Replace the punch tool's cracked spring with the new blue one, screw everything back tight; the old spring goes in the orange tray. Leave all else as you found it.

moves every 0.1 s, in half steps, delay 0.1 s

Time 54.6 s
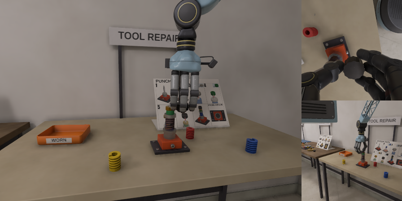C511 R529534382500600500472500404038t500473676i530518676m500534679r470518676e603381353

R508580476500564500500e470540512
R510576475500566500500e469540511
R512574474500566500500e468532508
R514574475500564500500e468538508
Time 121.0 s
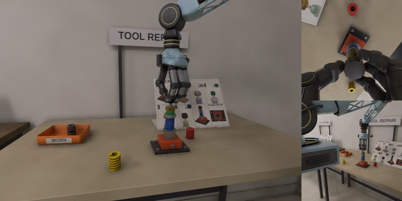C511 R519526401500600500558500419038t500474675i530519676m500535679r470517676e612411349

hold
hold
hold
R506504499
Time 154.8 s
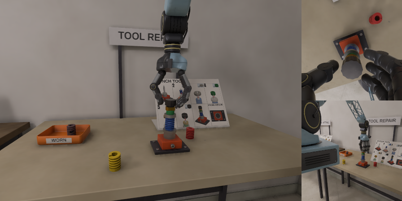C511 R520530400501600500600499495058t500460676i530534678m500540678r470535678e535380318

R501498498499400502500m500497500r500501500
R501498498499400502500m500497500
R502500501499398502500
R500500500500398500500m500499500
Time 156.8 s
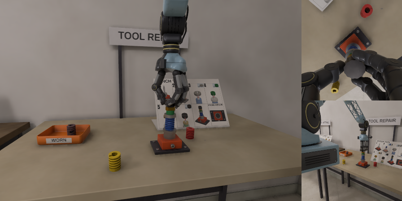C511 R519530401500600500572500431037t500475675i530508672m500535679r470511674e523384313

R508500493500602500500i500505502m500469491
R505500494500586500500
R503500492500548500500
R503500492500518500500
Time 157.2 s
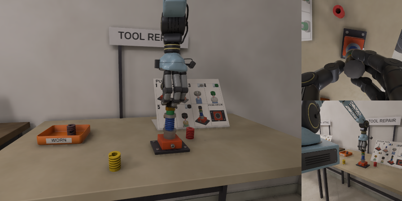C511 R520530401500600500517500402037t500474675i530508673m500534679r470509674e517388311

hold
hold
Rt500516495i500502501m500481495
R502500491498506499500t500503499i500501500m500497499r500501500
R502498491t500499500m500501500
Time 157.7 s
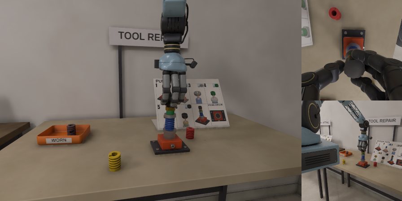C511 R520530401500600500515500401038t500474675i530508673m500535680r470509674e516388310

R502496491
R499480494t500501499i500502500m500501500r500502500
R500460497500500500500r500501500
R502438491500496500500t500501499i500504500m500503500r500503500
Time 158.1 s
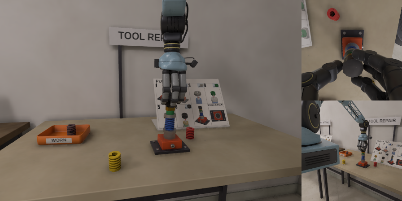C511 R520526400500600500513500401043t500470676i530510673m500536680r470511674e516386309

R506430482500490500500t500496499i500512502m500505499r500511502
R510440480500470500500t500490500i500521504m500507499r500521503
R513458477500450500500t500487501i500523504m500508499r500523504
R515466471498440499500t500487501i500521503m500509499r500521502
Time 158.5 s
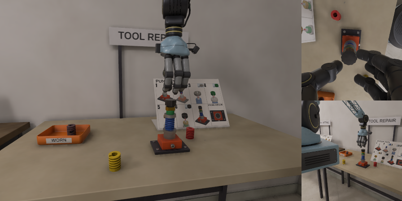C511 R521514397500600501529501404053t500465675i530524676m500541679r470525676e521375303

R514466465498438499500t500487501i500517502m500510500r500517502
R514466465499438502500t500487500i500515501m500511500r500515501
R513470467499440502500t500487500i500513500m500511500r500513500
R512474469498444499500t500492500i500509500
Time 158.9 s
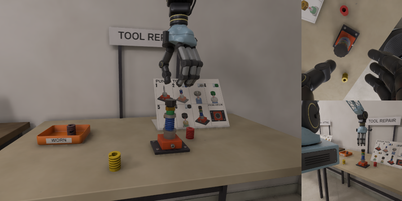C511 R524507390499600500568501427079t500451676i530546678m500553679r470546679e530365299

R508476471498450499500t500496500m500503500
R506480476498460499500m500499500r500502500
R505486486500472500500m500498500
R503494492500486500500i500501500m500497500
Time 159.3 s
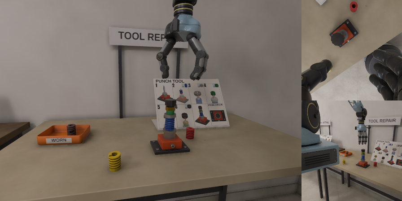C511 R526503384500600500589500454089t500445676i530552678m500557678r470552678e535359296

Rm500497500
Rm500497500
hold
hold
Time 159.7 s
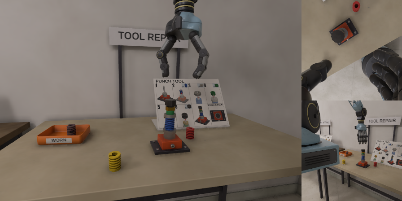C511 R526502384500600500591500458086t500445676i530553678m500554678r470553678e536358295

hold
hold
hold
hold
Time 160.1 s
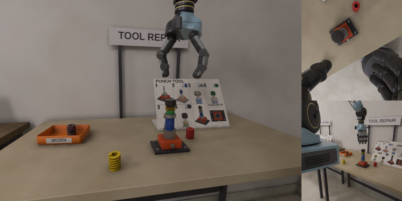C511 R526502384500600500591500458085t500445676i530553678m500554678r470553678e536359296

hold
hold
hold
hold
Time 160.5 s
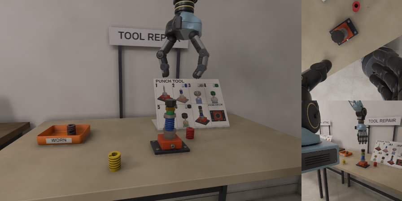C511 R526502384500600500591500458085t500445676i530553678m500554678r470553678e536359296

done
